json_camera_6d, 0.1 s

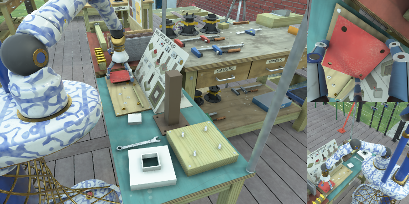R -177 -155 1183, 2 82 58, 95 -19 25, 142, tips 0 -81 146, 71 39 146, -71 40 146. Base. Camera 1349, -2 -82 -57
{"arm": {"position": [-0.177, -0.155, 1.183], "rotation": [-0.312, -0.543, 0.780, 0.950, -0.193, 0.246], "gripper": 0.142, "thumb": [0.000, -0.081, 0.146], "index": [0.071, 0.039, 0.146], "middle": [-0.071, 0.040, 0.146]}, "base": [0.000, 0.000, 0.000]}

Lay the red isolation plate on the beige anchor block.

{"arm": {"position": [-0.169, -0.151, 1.151], "rotation": [-0.377, -0.528, 0.761, 0.926, -0.230, 0.300], "gripper": 0.131, "thumb": [0.000, -0.075, 0.148], "index": [0.057, 0.034, 0.150], "middle": [-0.058, 0.034, 0.150]}, "base": [0.000, 0.000, 0.000]}
